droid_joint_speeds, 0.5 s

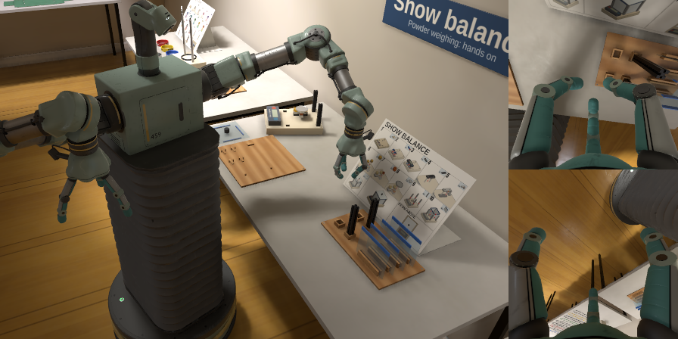R joints 125 67 -95 124 -112 134 100, 340 -328 367, 0 0 -100, 0 100 0, 142, tips 0 -82 147, 71 41 147, -71 41 147. L joints -49 124 23 94 -87 70 25, 461 463 172, -1 0 -100, 90 44 -1, 35, tips 0 26 146, 22 -13 146, -22 -12 146. Torso joints 345. Base. Camera 1174 -571 1029, -62 54 -58, 64 76 2

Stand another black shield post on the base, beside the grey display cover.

[0.01, 0.00, 0.00, 0.00, 0.00, 0.01, 0.00, 0.00, 0.000, 0.000, 0.000, 0.000, 0.000, 0.000, 0.000, 0.000, 0.000, -0.40, 0.47, 0.32, -0.53, 0.27, 0.09, 0.05, 0.75, 0.000, 0.000, 0.000, 0.000, 0.000, 0.000, 0.000, 0.000, 0.000, -0.002, 0.000, 0.000, 0.000]
